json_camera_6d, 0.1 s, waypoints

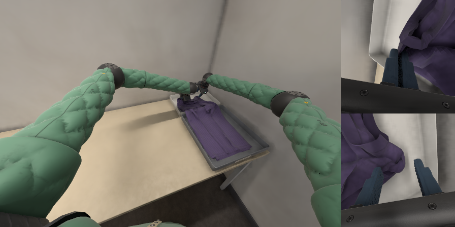R 257 -185 1056, -15 39 91, -30 -89 33, 49. L 99 -144 1002, -21 15 97, 25 96 -10, 3. Base. Camera 645, 0 -75 -66
{"right": {"position": [0.257, -0.185, 1.056], "rotation": [-0.943, 0.222, -0.246, -0.297, -0.895, 0.333], "gripper": 0.049}, "left": {"position": [0.099, -0.144, 1.002], "rotation": [0.947, -0.218, 0.236, 0.247, 0.964, -0.100], "gripper": 0.003}, "base": [0.000, 0.000, 0.000]}

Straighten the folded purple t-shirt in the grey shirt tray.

{"right": {"position": [0.247, -0.183, 1.084], "rotation": [-0.944, 0.224, -0.244, -0.309, -0.858, 0.410], "gripper": 0.044}, "left": {"position": [0.099, -0.144, 1.002], "rotation": [0.944, -0.225, 0.242, 0.254, 0.962, -0.096], "gripper": 0.001}, "base": [0.000, 0.000, 0.000]}
